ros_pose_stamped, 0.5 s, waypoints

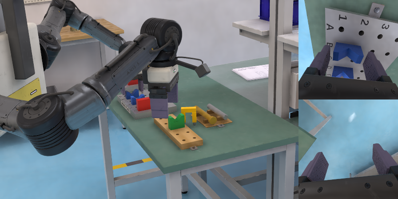R 576 -159 305, 0 0 -100, 0 -100 0, 94. L 219 633 63, 0 0 -100, 81 58 0, 71. Base. Camera 846 -1174 699, -27 90 -34, 96 27 -7
right_pose: {position: {x: 0.5757, y: -0.1593, z: 0.3047}, orientation: {x: 1.000, y: 0.000, z: 0.000, w: 0.000}}
right_gripper: {position: 0.0940}
left_pose: {position: {x: 0.2190, y: 0.6330, z: 0.0631}, orientation: {x: -0.458, y: -0.889, z: 0.001, w: 0.001}}
left_gripper: {position: 0.0706}
base: {forward: 0.0000, left: 0.0000, turn_left: 0.000}

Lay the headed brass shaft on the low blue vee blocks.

right_pose: {position: {x: 0.5759, y: -0.1593, z: 0.3050}, orientation: {x: 1.000, y: 0.000, z: 0.000, w: 0.000}}
left_pose: {position: {x: 0.3011, y: 0.5960, z: 0.1033}, orientation: {x: -0.457, y: -0.889, z: 0.001, w: 0.000}}
left_gripper: {position: 0.0406}
base: {forward: -0.0001, left: -0.0001, turn_left: 0.000}
